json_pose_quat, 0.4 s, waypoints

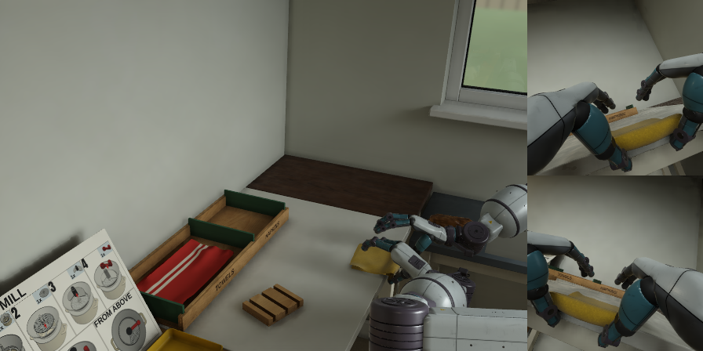R 733 -211 870, 70 43 -57, 62 3 79, 107, tips 22 -6 153, 30 121 155, 6 122 155. L 728 -106 869, 75 -35 -57, -61 -3 -79, 107, tips 21 6 154, 30 -122 155, 5 -122 155. Base. Camera 339 1370 1803, 43 -81 -41, -88 -48 1
{"right": {"position": [0.733, -0.211, 0.870], "rotation": [0.164, 0.542, 0.700, 0.435], "gripper": 0.107, "thumb": [0.022, -0.006, 0.153], "index": [0.030, 0.121, 0.155], "middle": [0.006, 0.122, 0.155]}, "left": {"position": [0.728, -0.106, 0.869], "rotation": [0.189, -0.580, 0.669, -0.425], "gripper": 0.107, "thumb": [0.021, 0.006, 0.154], "index": [0.030, -0.122, 0.155], "middle": [0.005, -0.122, 0.155]}, "base": [0.000, 0.000, 0.000]}

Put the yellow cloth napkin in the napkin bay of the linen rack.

{"right": {"position": [0.731, -0.211, 0.906], "rotation": [0.187, 0.528, 0.694, 0.453]}, "left": {"position": [0.726, -0.107, 0.906], "rotation": [0.212, -0.565, 0.663, -0.443], "thumb": [0.021, 0.005, 0.154]}}
